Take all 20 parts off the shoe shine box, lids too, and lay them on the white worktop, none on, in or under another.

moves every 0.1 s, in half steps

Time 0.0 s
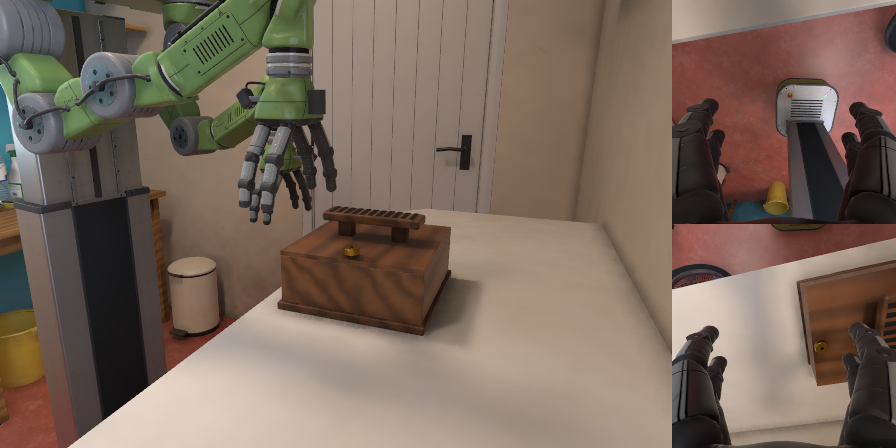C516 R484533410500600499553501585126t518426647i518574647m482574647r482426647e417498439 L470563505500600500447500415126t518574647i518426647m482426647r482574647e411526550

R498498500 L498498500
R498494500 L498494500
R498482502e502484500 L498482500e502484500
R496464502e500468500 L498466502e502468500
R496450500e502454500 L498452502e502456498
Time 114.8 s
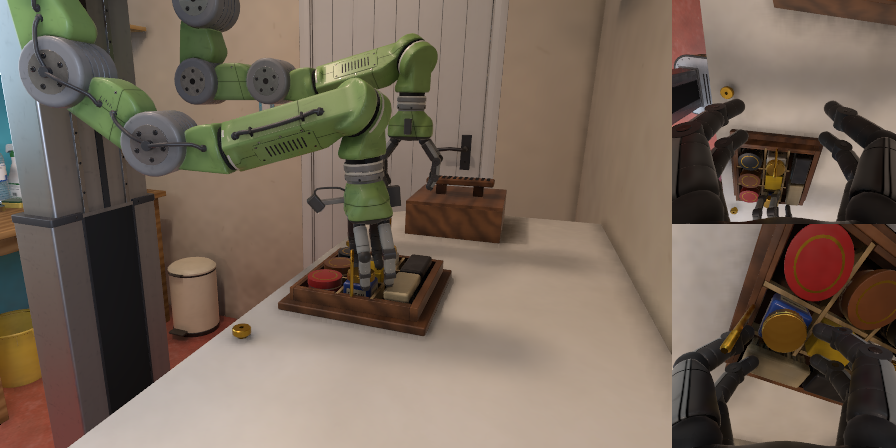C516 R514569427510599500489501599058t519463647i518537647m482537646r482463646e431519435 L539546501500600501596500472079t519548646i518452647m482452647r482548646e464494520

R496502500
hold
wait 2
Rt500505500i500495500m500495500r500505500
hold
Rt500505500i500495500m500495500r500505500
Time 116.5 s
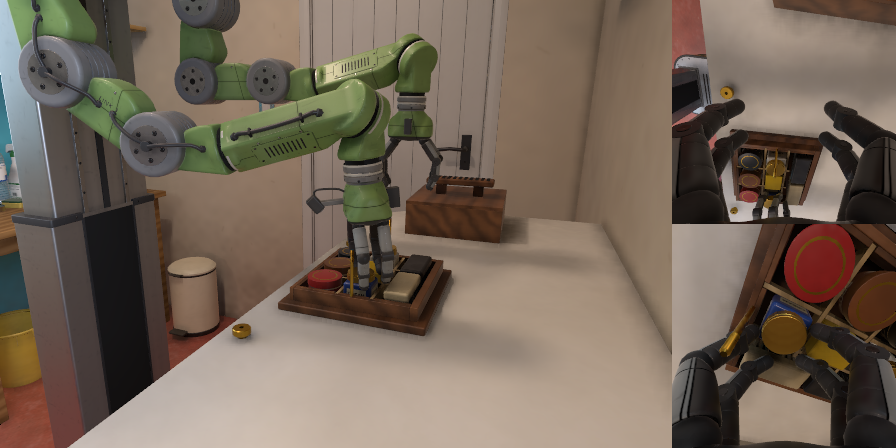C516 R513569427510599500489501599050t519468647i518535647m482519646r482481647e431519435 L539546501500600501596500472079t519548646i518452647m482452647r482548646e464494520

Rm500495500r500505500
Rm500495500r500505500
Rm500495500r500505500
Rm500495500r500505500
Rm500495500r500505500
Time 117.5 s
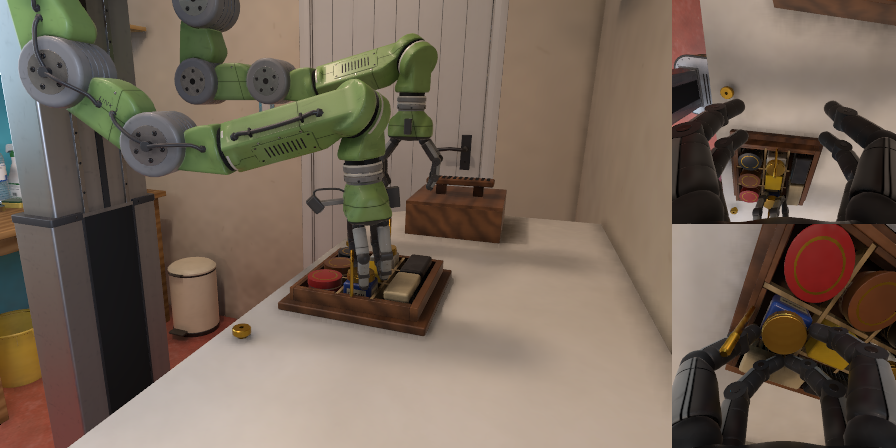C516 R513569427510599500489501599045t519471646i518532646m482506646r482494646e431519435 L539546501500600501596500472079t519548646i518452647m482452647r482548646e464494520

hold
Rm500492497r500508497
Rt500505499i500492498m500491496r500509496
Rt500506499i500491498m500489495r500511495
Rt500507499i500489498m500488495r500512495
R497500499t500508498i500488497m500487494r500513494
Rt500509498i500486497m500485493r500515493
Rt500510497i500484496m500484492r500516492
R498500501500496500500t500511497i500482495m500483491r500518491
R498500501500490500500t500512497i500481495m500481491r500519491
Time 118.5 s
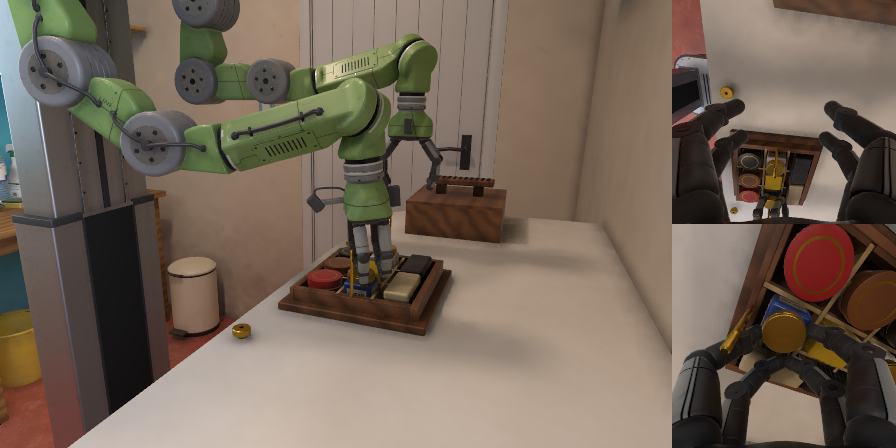C516 R514569427510599501488501599039t519474646i518529646m482505646r482495646e431519435 L539546501500600501596500472079t519548646i518452647m482452647r482548646e464494520

R496500502500484500500t500513497i500480495m500480490r500520490
R496500502499478498500t500514496i500479494m500479489r500521489
R496500502499476498500t500514495i500477493m500478488r500522488
R496500502500476500500t500515495i500476492m500477487r500523487
R496500502500474500500t500516495i500474492m500476486r500524486
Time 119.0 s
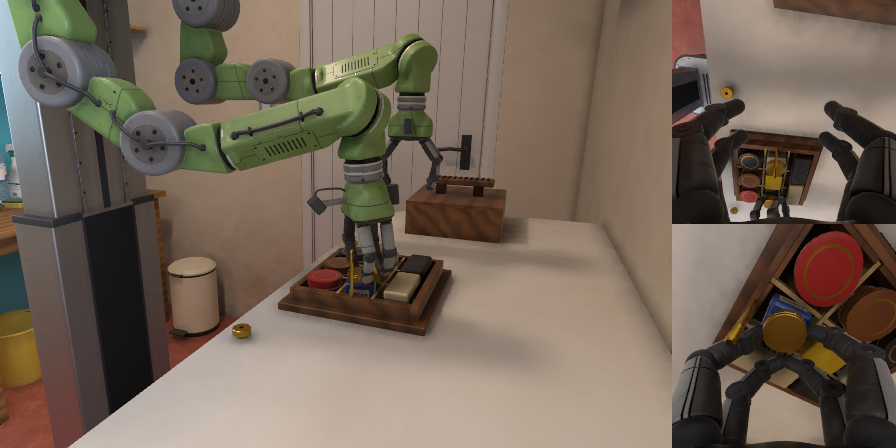C516 R513569428510599503470501595038t519475646i518529646m482505646r482495646e431519434 L539546501500600501596500472079t519548646i518452647m482452647r482548646e464494520

R495500504500474500500t500517494i500473491m500475485r500525485
R495500504500474500500t500519493i500472490m500472483r500528483
R495500504499474498500t499520493i500471490m500471483r500529483
R496500502499476498500i500470489m500470482r500530482
R496500502500478500500t500521492i500468488m500469481r500531481
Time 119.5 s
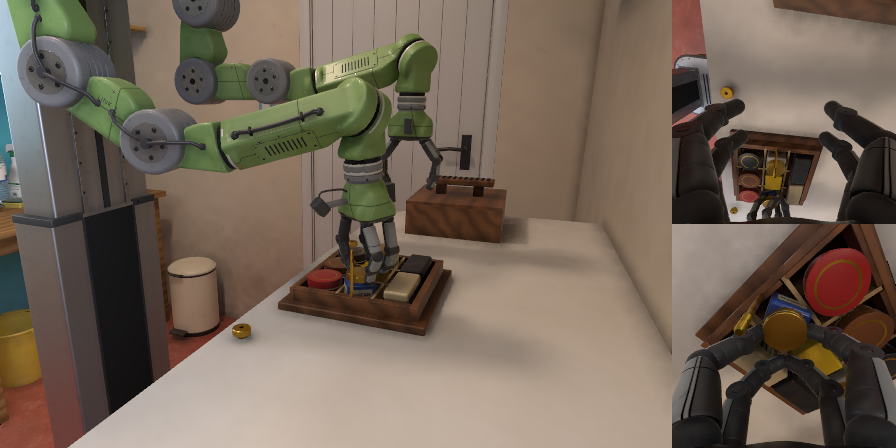C516 R513569429510599505449501586036t518476646i518528646m482505646r482495646e431518434 L539546501500600501596500472079t519548646i518452647m482452647r482548646e464494520

R496500500500482500500t500522491i500467487m500468479r500532479
R496502500500488500500t500523491i500466486m500467478r500533478
R494502500500490500500i500464484m500466477r500534477 L497498499
R497498499500502500500t497525490i500462483m500465476r500535476
Rt497526489i500461482m500465475r500536475
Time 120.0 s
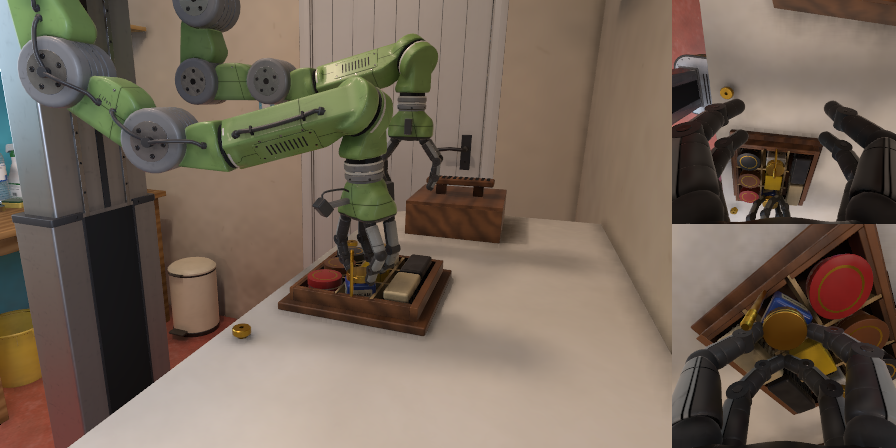C516 R513569429509599506445500583037t521475646i518529647m482505646r482495646e431518434 L539546501500600501596500472079t519548646i518452647m482452647r482548646e464494520

Ri500460482m500464474r500537474
R496500500t497527488i500459480m500463473r500537472
R496500500t497528488i500457479m500462472r500538472
Rt496529487i500456478m500461471r500539471
Rt496530486i500455476m500460469r500540469
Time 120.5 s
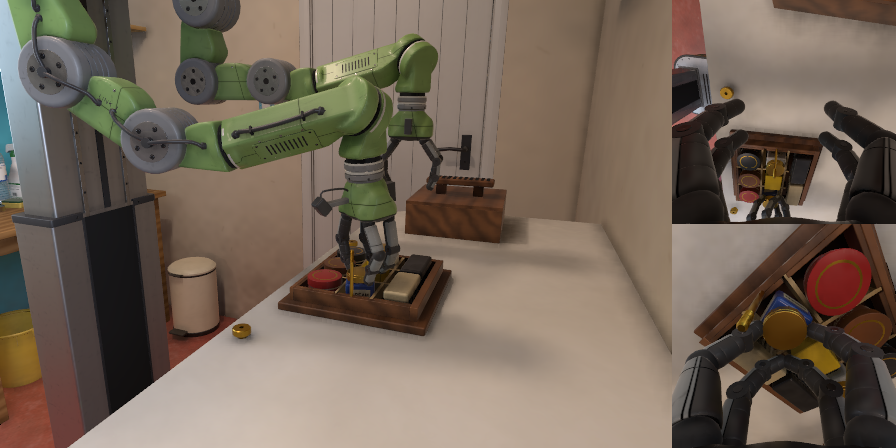C516 R513568429510599506448500586039t523475646i518530647m482505646r482495646e431518434 L539546501500600501596500472079t519548646i518452647m482452647r482548646e464494520

Rt495531486i500454476r500541468
R496500500500490500500t495533485i500453475m500459467r500541467
R496500500500496500500t495534484i500452474m500458466r500542466
R497500499500504500500
R497502499500510500500
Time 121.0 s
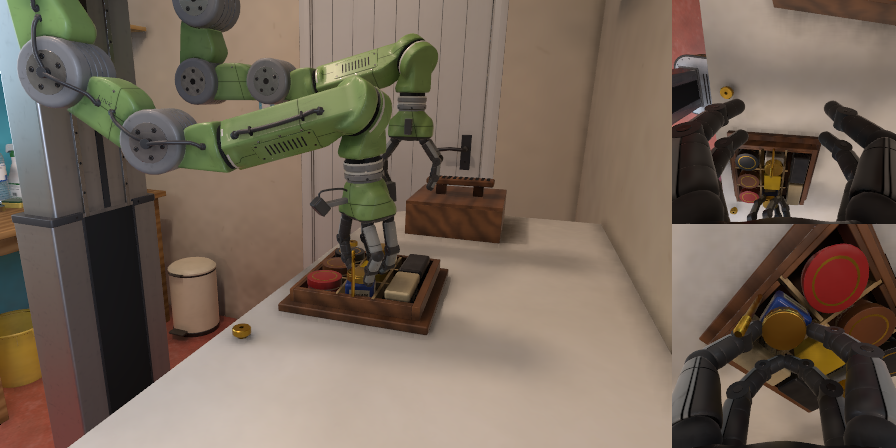C516 R513568428510599505454500589040t523474646i518530647m482504646r482495646e431518434 L539546500500600501596500472079t519548646i518452647m482452647r482548646e464494520

R498504501500508500500
R496506502500502500500
R496506502500498500500
hold
hold
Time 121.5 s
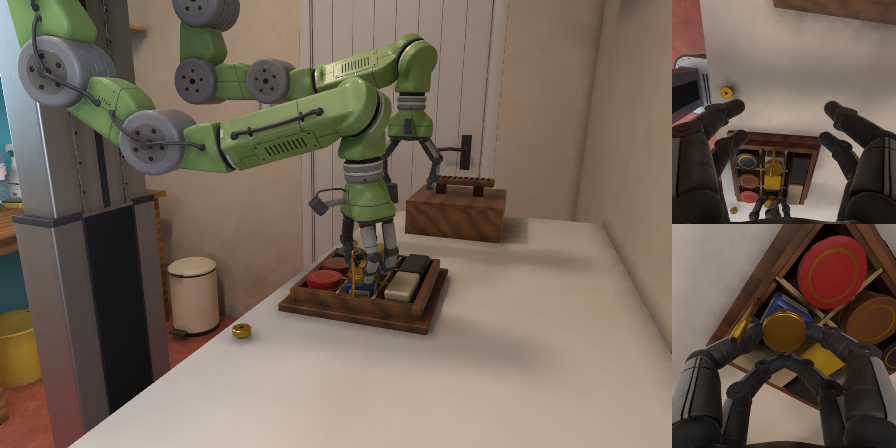C516 R513569428511599504462500592035t520475646i518526646m482504646r482495646e431519434 L539546500500600501596500472079t519548646i518452647m482452647r482548646e464494520

Ri500457477
hold
hold
R497498499500500500500 L496494500
hold
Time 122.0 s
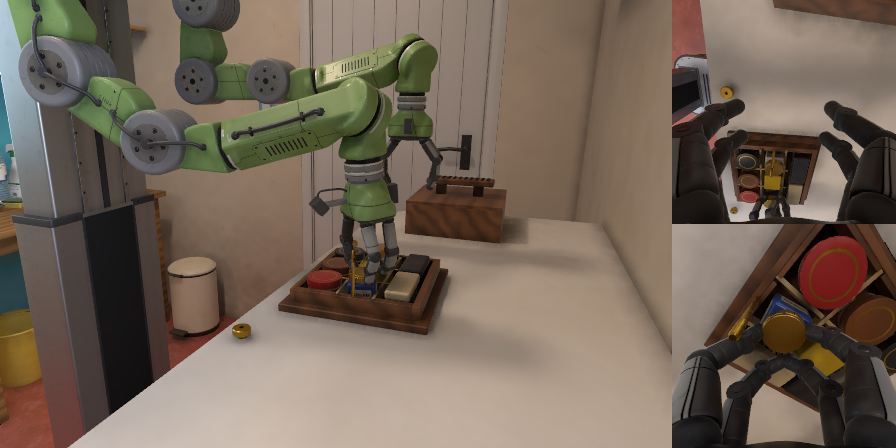C516 R514569428510599503461501592034t520475646i518526646m482504646r482495646e431518434 L539545501500600501596500472079t519548646i518452647m482452647r482548646e464494520

hold
hold
Rt499527489i499464484m500464475r500536475
Rt499511497i500485496m500485493r500515493
Rt499500500i500500501m500500501r500500501
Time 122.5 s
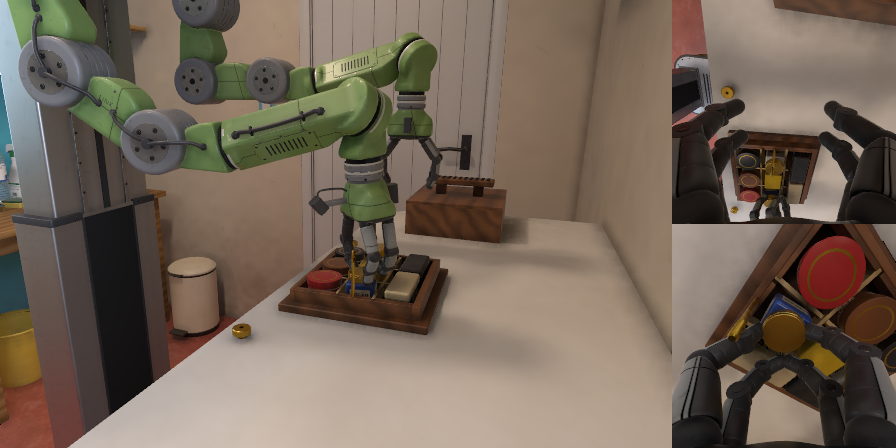C516 R513569428510599503462501592035t520475646i518526646m482505646r482495647e431518434 L538545501500600501596500472079t519548646i518452647m482452647r482548646e464493520

Rt499499500i500501500m500501500r500499500
Rt500498500i500501500m500501499r500499499
Rt500498500i500501500m500501499r500499499
Rt500495500i500504500m500505499r500495499
Rt499489500i500512500m500516500r500484500
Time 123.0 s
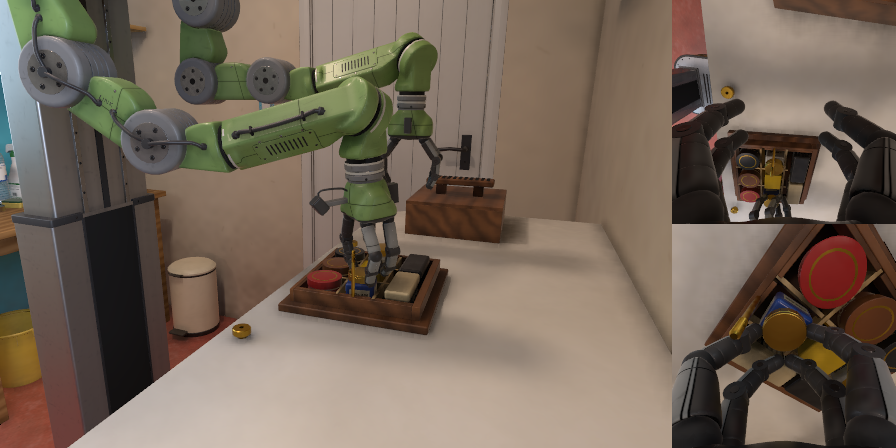C516 R514569428510599504460501592041t520472646i518529646m482508647r482492647e431518434 L538545501500600501596500472079t519548646i518452647m482452647r482548646e464493520

Rt499488500i500517500m500524500r500476500
Rt499493500i500516500m500522500r500478500
Rt499499500i500504500m500514500 L498498501
Rt500502500i500496500
Rt500504500i500493500
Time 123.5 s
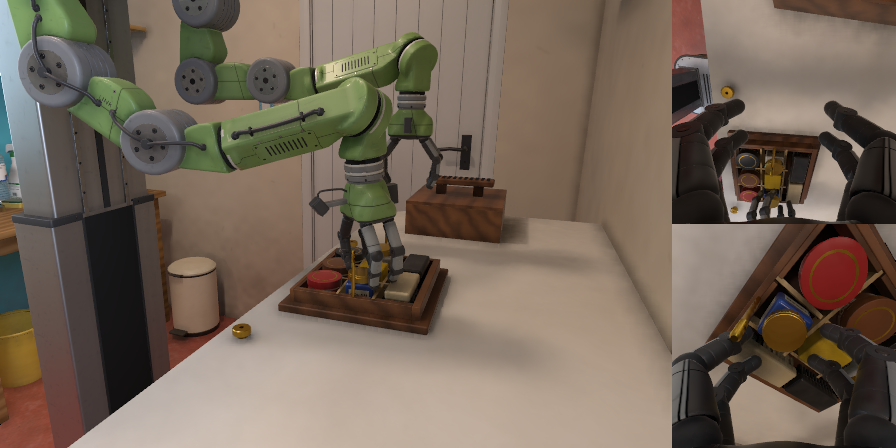C516 R514569428510599504460501592066t519461646i518543646m482534647r482466647e431518434 L539545501500600501596500472079t519548646i518452647m482452647r482548646e464493520

Rt500504500i500494500
Ri500495500
Ri500496500
hold
hold
